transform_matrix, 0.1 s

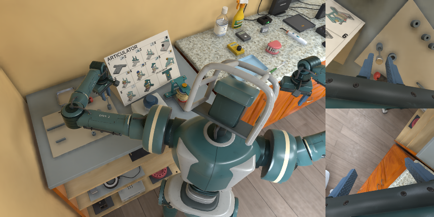R 384 -290 288, 0 0 -100, 0 100 0, 110. L 322 577 119, 0 -1 -100, -95 30 0, 29. Base. Camera -407 80 1119, 58 15 -80, 25 -97 1
right matrix: -1.000 0.001 0.001 0.384 0.001 1.000 0.000 -0.290 -0.001 0.000 -1.000 0.288; gripper: 0.110
left matrix: -0.304 -0.953 0.001 0.322 -0.953 0.304 -0.007 0.577 0.006 -0.003 -1.000 0.119; gripper: 0.029
base: 0.000 0.000 0.000

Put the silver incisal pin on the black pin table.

left matrix: -0.305 -0.952 0.001 0.323 -0.952 0.305 -0.006 0.578 0.005 -0.003 -1.000 0.119; gripper: 0.000
